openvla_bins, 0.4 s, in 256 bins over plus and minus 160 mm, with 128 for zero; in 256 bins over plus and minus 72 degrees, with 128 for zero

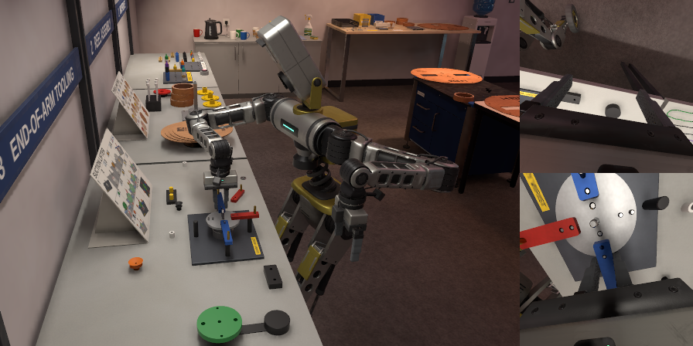R -136 110 1580, -2 90 43, -98 6 -18, 23. L 231 188 1213, -2 90 43, 19 43 -88, 110. Base. Camera 877, 2 -90 -43

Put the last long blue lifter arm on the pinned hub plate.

128 134 131 128 128 128 0 128 128 128 128 128 128 255 128 128 128
